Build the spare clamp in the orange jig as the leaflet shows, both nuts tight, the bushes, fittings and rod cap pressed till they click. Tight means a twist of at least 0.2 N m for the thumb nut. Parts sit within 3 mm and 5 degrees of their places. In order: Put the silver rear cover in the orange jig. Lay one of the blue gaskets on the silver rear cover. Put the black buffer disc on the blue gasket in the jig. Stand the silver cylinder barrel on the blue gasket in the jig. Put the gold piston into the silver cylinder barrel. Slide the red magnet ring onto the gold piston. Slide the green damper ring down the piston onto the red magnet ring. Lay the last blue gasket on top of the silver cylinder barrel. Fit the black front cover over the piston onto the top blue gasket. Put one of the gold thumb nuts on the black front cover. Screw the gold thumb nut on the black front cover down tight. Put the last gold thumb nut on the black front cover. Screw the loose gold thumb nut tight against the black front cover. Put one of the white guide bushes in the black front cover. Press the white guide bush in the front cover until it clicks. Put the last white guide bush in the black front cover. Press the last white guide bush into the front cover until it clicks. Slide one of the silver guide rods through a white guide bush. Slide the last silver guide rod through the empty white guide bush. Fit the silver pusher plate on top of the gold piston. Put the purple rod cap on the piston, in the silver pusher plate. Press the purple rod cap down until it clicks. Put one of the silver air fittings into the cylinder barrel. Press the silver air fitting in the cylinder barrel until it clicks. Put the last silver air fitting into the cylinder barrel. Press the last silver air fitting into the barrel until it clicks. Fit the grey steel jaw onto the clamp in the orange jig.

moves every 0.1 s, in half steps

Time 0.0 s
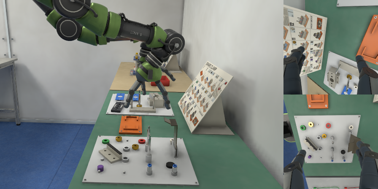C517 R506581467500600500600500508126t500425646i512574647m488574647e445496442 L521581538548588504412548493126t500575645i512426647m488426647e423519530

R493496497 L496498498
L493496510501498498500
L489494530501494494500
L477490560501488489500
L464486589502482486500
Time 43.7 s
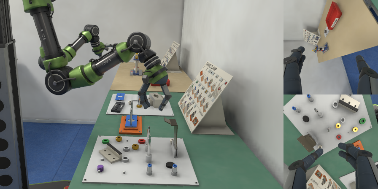C517 R513584472499600501412499548038t500472645i512527646m488527646e423568496 L449571698556550566468587462126t500575645i512426647m488426647e374571610

R551486367498534498500
R551496369500534498500
R548522375500532498500
R543550389498528498500
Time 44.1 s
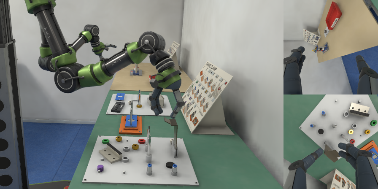C517 R522583451500600501423499563038t500472645i512527646m488527646e435563488 L449571697556550566468587462126t500575645i512426647m488426647e374571610

R531586415498522500500
R522612443498514498500
R511630470
R502632487
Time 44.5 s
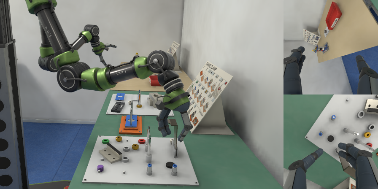C517 R526596439499600501429499571038t500472645i512527646m488527646e437562485 L449571697556550566468587462126t500575645i512426647m488426647e374571610

R498616498
R496590503
R497556505
hold
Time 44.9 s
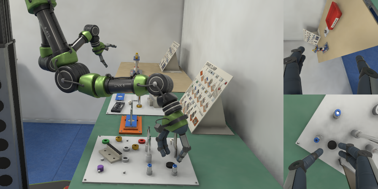C517 R527615438500600500429500571038t500472645i512527646m488527646e435563485 L449571697556550566468587462126t500575645i512426647m488426647e374571610

R498510502500500500500
hold
hold
hold
hold
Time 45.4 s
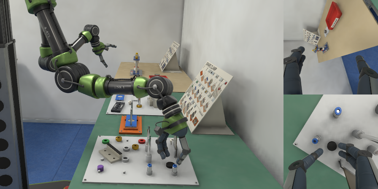C517 R527617439500600500429500571038t500472645i512527646m488527646e435563485 L449571697556550566468587462126t500575645i512426647m488426647e374571610

hold
hold
R498496502
hold
hold
R498498500
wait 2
R496512503
R494526503
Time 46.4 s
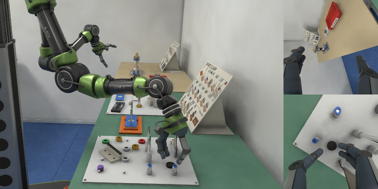C517 R527617439500600500429500571038t500472645i512527646m488527646e435563486 L449571697556550566468587462126t500575645i512426647m488426647e374571610

R493534505
R494532503
R496520503
hold
